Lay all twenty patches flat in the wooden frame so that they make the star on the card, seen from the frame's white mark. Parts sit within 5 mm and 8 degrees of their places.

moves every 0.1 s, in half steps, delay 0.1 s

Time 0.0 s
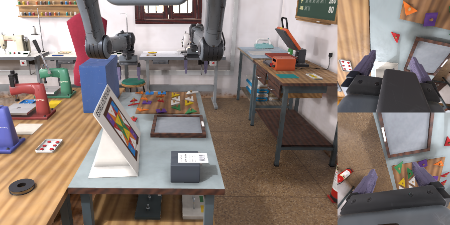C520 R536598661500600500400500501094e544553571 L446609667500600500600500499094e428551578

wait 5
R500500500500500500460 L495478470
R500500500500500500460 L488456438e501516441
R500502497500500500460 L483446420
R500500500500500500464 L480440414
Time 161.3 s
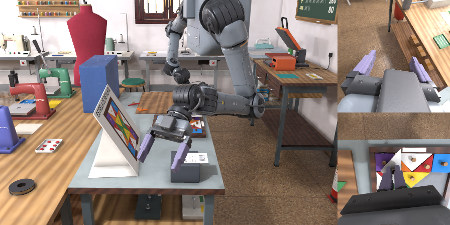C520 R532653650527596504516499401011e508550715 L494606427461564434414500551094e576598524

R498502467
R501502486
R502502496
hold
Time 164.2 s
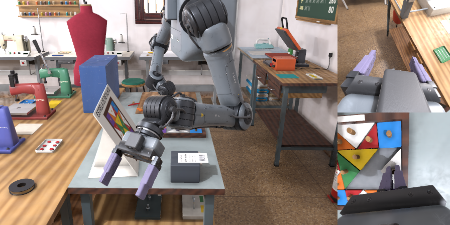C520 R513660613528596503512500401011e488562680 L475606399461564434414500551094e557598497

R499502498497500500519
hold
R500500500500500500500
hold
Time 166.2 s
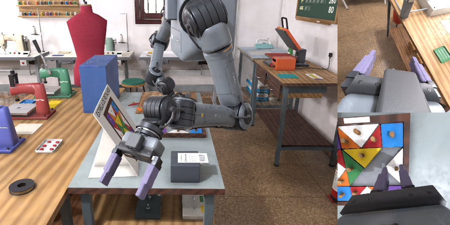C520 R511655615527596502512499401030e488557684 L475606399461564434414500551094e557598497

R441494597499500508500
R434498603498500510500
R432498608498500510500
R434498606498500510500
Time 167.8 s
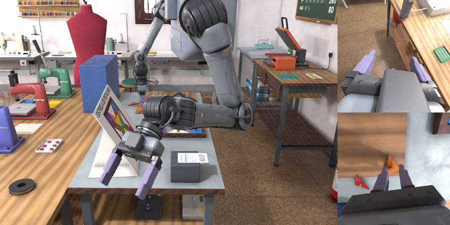C520 R459657700501600500513500401030e493521695 L475606399461564434414500551094e557598497

hold
R500502500
R500500500
hold
R500502500
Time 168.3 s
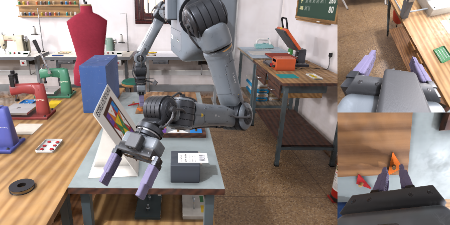C520 R458658702501600500513500401030e493522695 L475606399461564434414500551094e557598497

R502510499
R502520499
R502524499
R501522502
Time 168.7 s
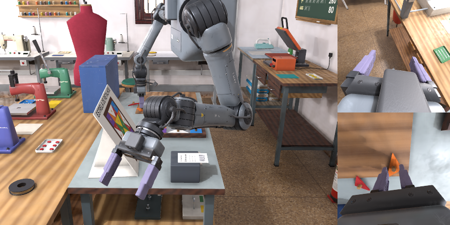C520 R458661702501600500512500401030e493524694 L475606399461564434414500551094e557598497

R500514500
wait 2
R500500500500500500470
hold
R500502500
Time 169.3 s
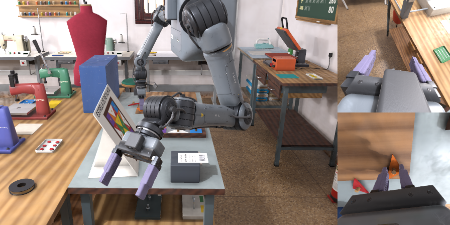C520 R458663702501600500513500401030e492527694 L475606399461564434414500551094e557598497

hold
hold
hold
hold
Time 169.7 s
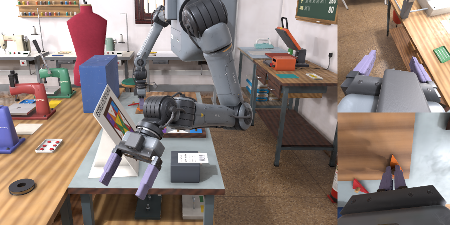C520 R458663702501600500513500401011e492527694 L475606399461564434414500551094e557598497

hold
R500484500
R502468499
R505460496500494500500
R512462484498484501500
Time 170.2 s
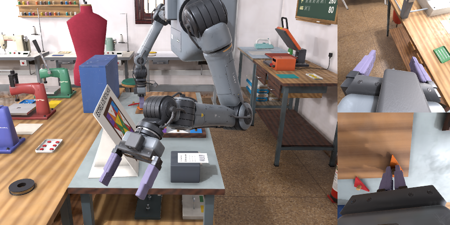C520 R458660702501600500513500401011e493523695 L475606399461564434414500551094e557598497

R526470463498468501500
R542480447500454500500
R551490437500444500500
R553496430500438500500
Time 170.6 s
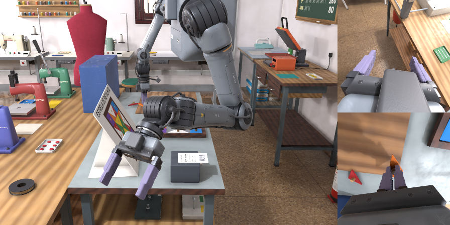C520 R464653694500600500535500406011e495514695 L475606399461564434414500551094e557598497

R554498428500436500500
R554500428500436500500e506496500
R556500430500436500500e510502502
R554500428500434500500e504504502
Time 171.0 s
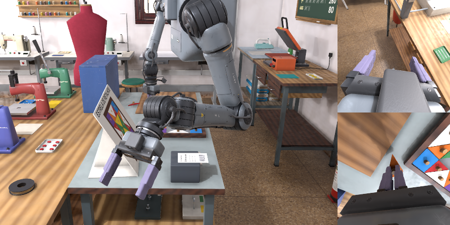C520 R476652679500600500575500434011e496511695 L475606399461564434414500551094e557598497

R554500428500434500500
R556502427500436500500
R554500428500436500500
R556500430500436500500
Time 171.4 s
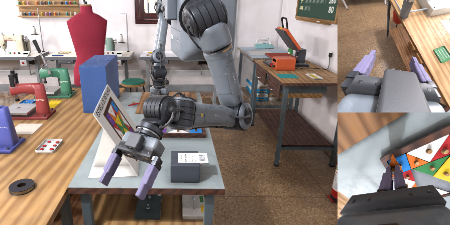C520 R488652663500600501598501479011e496514695 L475606399461564434414500551094e557598497

R556500430500436500500
R554500428500436500500
R556502427500436500500
R556502427500434500500
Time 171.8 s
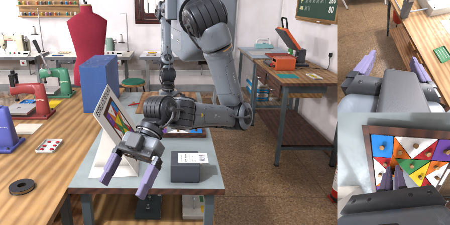C520 R501652647499600500596500528011e496521695 L475606399461564434414500551094e557598497

R554502428500434500500
R554506431500436500500
R551508431500438500500
R548510437501442502500
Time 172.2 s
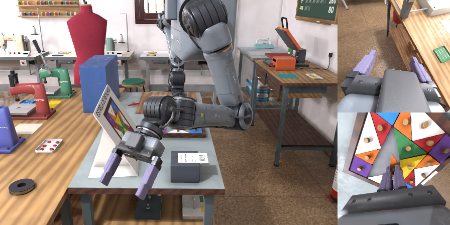C520 R513653631500600500570500571011e498535694 L475606399461564434414500551094e557598497

R539508450501454502500
R529506466500468500500
R515506481500480500500
R505504490
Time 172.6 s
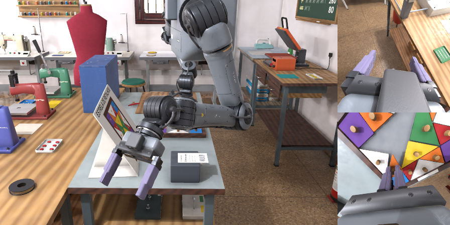C520 R522655619499600500542500591011e503550690 L475606399461564434414500551094e557598497

hold
R498500501500498500500
hold
hold
